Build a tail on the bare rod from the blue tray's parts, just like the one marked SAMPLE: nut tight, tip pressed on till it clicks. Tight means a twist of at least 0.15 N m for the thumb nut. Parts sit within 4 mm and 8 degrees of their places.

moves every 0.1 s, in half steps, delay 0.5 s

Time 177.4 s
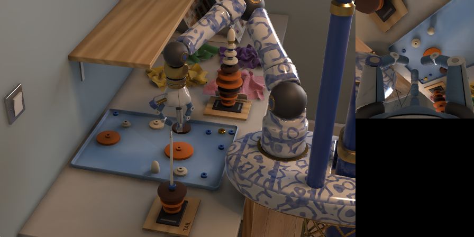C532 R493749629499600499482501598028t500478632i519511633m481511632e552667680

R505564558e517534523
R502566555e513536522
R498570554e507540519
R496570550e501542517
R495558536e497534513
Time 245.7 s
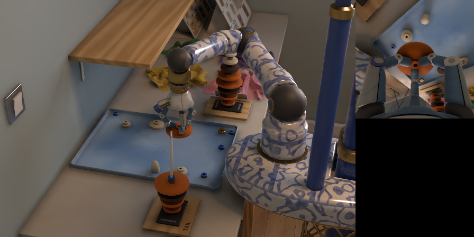C532 R495757639499600500481500598016t500485632i515508632m487508632e552703695

R493430441
R496426441
R496426441e485438447
R493430438e492432440
R493436435e486442440
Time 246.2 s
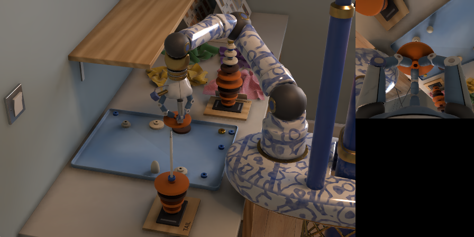C532 R493736623499600500481500598016t500485632i515508632m487508632e542682684

R494448431e476460442
R495462427e471470442
R493474420e469474438
R493484414e467478434
R492496421e469484441
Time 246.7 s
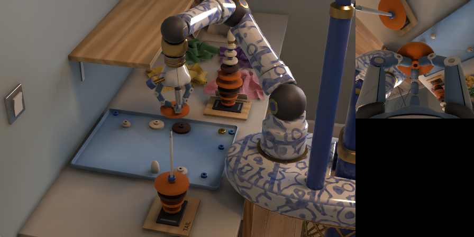C532 R492719609499600500481500598016t500485632i515508632m487508632e539668672

R494510437e473492455
R496524462e480502477
R496530483e487508494
R498522496
hold
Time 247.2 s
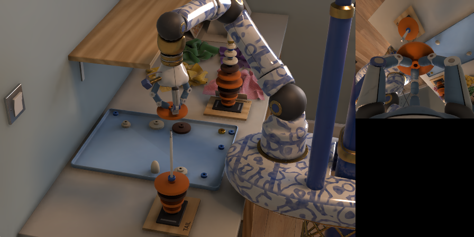C532 R490709587500600500481500598016t500485632i515508632m487508632e530658652

hold
hold
R498502499
R500504497
R500506497
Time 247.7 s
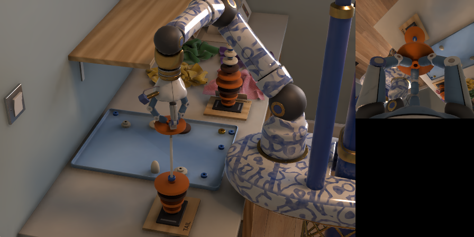C532 R490715579500600500481500598016t500485632i515508632m487508632e527659649

R500506500
R499504502
hold
R500500500
hold
Rt500506496i489494493m509495493
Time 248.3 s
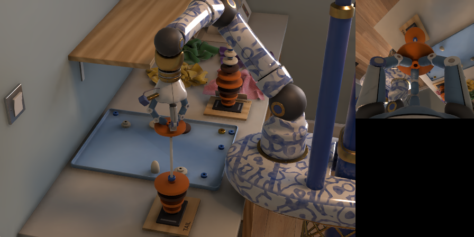C532 R489716579499600499481500598016t500485632i515508632m487508632e527659649

R503500500
R506500500
hold
R500502500
R500506500
R500508500
R500508500
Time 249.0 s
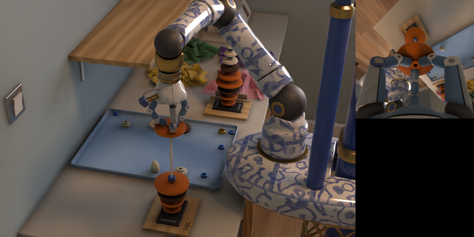C532 R490716579499600499481500598016t500485632i515508632m487508632e527659649

R500510500
R500512500
R502512501
R502510501
R500510500
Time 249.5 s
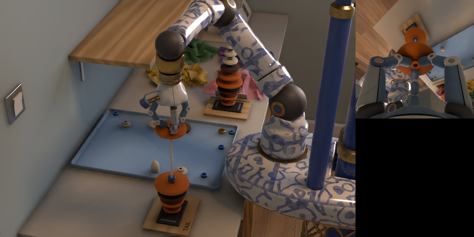C532 R490718579499600499481500598016t500485632i515508632m487508632e527659650

R500512500
R500512500
R500512500
R500512500
R500512500
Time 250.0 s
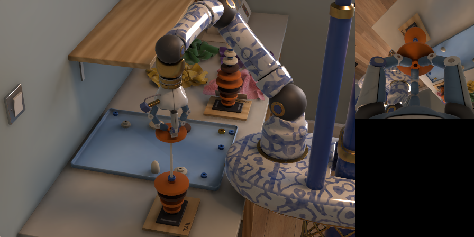C532 R490721579499600499481500598016t500485632i515508632m487508632e527660650

R500510500
R500510500
R500512500
R500512500
R500512500
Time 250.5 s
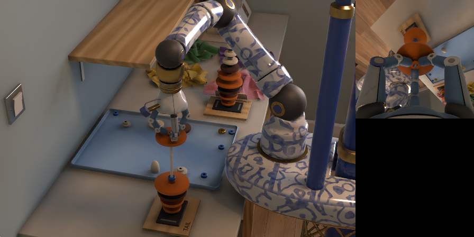C532 R490724579499600499481500598016t500485632i515508632m487508632e526660650

R500512500
R500512500
R501510498
R501510498
R500512500
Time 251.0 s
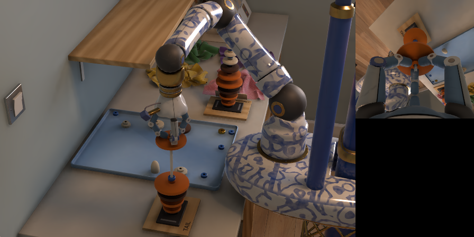C532 R490727579499600499481500598016t500485632i515508632m487508632e526661650

R500512500
R500512500
R500512500
R500512500
R500510500
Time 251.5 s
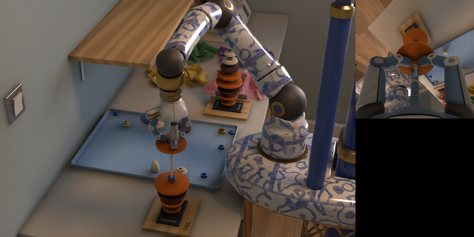C532 R490731579499600499481500598016t500485632i515508632m487508632e525661651

R500510500
R500512500
R500512500
R500512500
R500512500
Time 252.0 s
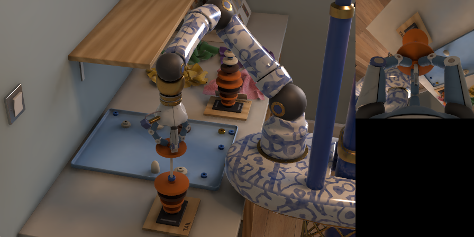C532 R490734579499600499481500598016t500485632i515508632m487508632e525662651

R500510500
R500506500
hold
hold
hold
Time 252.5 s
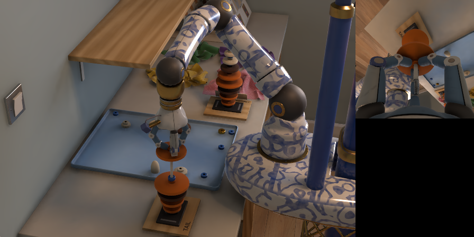C532 R490737579499600499481500598016t500485632i515508632m487508632e524662651

Rt500503498i494497497m505497497
Rt500501500i499500500m501500500
Rt500499500i501500500m499501500
Rt500498500i501501500m499501500
Rt500497499i502501499m498501499
Rt500497500m498501500
Rt500496500i503502500m496502500
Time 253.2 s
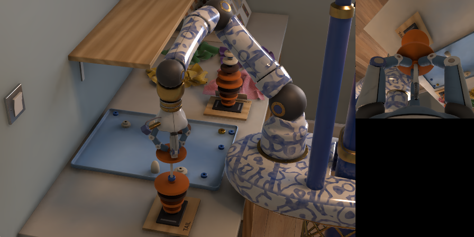C532 R490738579499600499481500598016t500485632i515508632m487507632e524663651

Ri502501500
Rt500497500m497502500
Ri500501500
Rt500499501
hold
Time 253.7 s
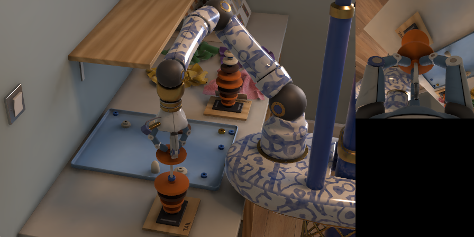C532 R490738579499600499481500598022t500482631i517509632m484509632e524663651

hold
R500482500m501500500e501486498
R500462500e507480498
R503438500e514478496
R503422500e519480493
R503416503e519480493
R503420508m500500501e520482496
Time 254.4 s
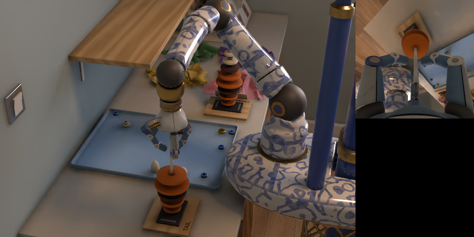C532 R490738579499600499481500598029t500478633i519511632m481511632e524663651

R500444527e522490511
R500470548e523500528
R503494566e527508548
R508510576e532514557
R515526577e537520561
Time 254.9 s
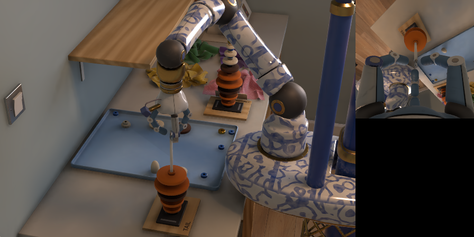C532 R490722579499600499481501598028t500478633i519511632m481511632e528657650

R522536572e538524560
R526546568503502500500e536526559
R526554565e536530556
R526558565e540532554
R526558565e542534553
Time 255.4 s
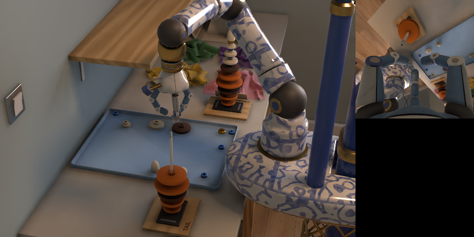C532 R491716594499600499481501598028t500478633i519511632m481511633e537659663

R527558563e542534550
R527558561e543536545
R527556561
R528554562500500500500
R527552563e555540538
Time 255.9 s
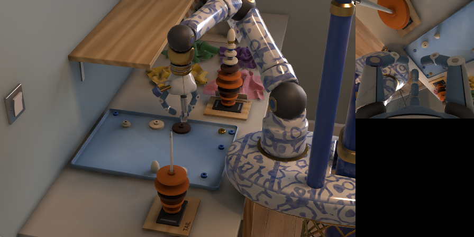C532 R498729612499600500482500598028t500478633i519511632m481511633e548667678

R527554563e555542535
R525556562e556540530
R528556562e557540526
R527558563e560540523
R524558566e559540517
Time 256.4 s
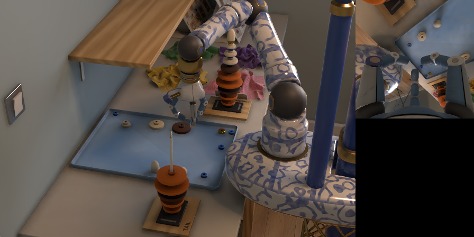C532 R504743627499600499482500598028t500478633i519511632m481511633e558675687

R523558562e556540515
R524558558e555538511
R530560553e556536506
R539560547e560534502
R547558541e565532499
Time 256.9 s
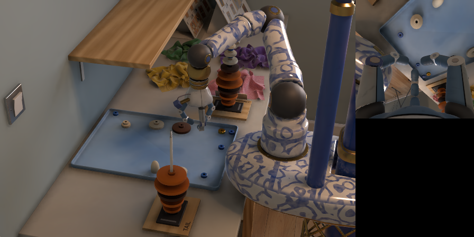C532 R511758643499600499482501598028t500478633i519511632m481511633e573686695

R555556535e569532494
R557558529e567530490
R552558522e562530487
R536550516
R523538510
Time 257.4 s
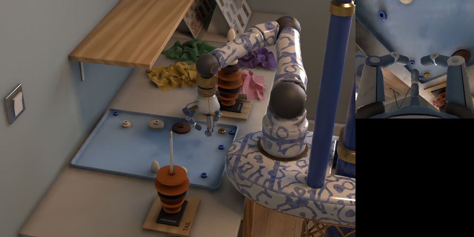C532 R520775659499600499482501598028t500478633i519511632m481511633e592699697

R509522505
hold
hold
hold
R500502500
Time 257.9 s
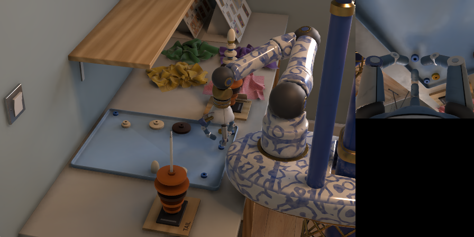C532 R532789665499600499482500598028t500478633i519511632m481511633e605705695

R499506502
R497510503
R497510503
R499510502
R499510502
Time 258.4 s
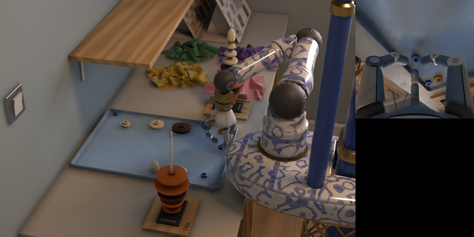C532 R533792666499600500482500598028t500478633i519511632m481511633e606706695

R500510500
R500508500
R500506500
R500506500
R501508498
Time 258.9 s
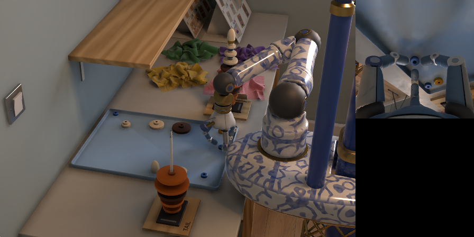C532 R532794667499600500482500598028t500478633i519511632m481511633e605708696

R501508498e502512501
R500508500
R500508503
R500500500
Ri500500501
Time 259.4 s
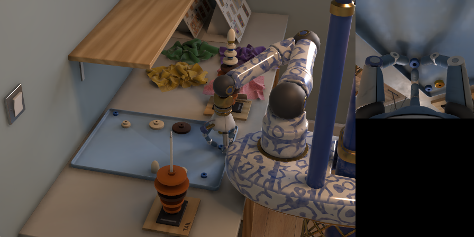C532 R532796667499600500482500598028t500478633i519511632m481511633e605708696

hold
Rm499500500
hold
hold
Rt500501500i499499500m501500500
Rt500505500i496497500m504498500
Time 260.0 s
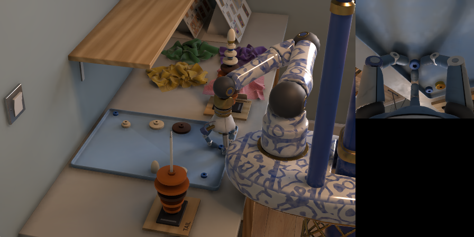C532 R532797667499600500482500598028t500478633i519511633m481511633e605710696

hold
Rt500504500i496497500m504498500
Rt500504500i496498500m504498500
Rt500499500i499500500m501500500
Rt500501499i497498498m503498498
Rt500503497i494497495m506496495
Rt500505496i492496494m508495494
Rm507496495
R500500500i493497496m507497496
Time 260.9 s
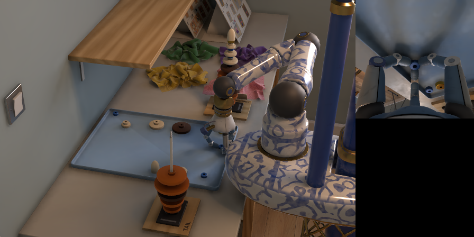C532 R532797667499600500482500598019t500483633i515508633m485509633e605710696

Rt500504498
hold
R500500500
hold
hold
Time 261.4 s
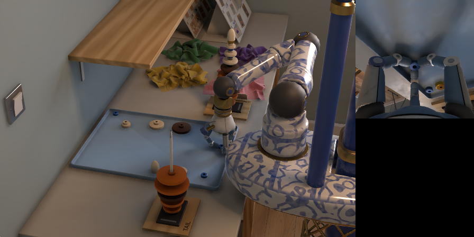C532 R532797667499600500482500598017t500484631i514507631m486508631e605710696

R500496500
R500490500
R498484499
R498480499
R496476499
R494470500
R494476500
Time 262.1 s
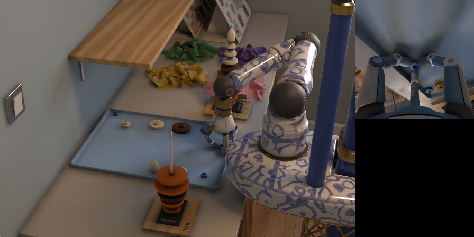C532 R532797667499600500482500598017t500484631i514507631m486508631e605710696

hold
hold
hold
R491486495i492496495m508495495e490498502
R481468488t500505497i491495494m509495494e479490506
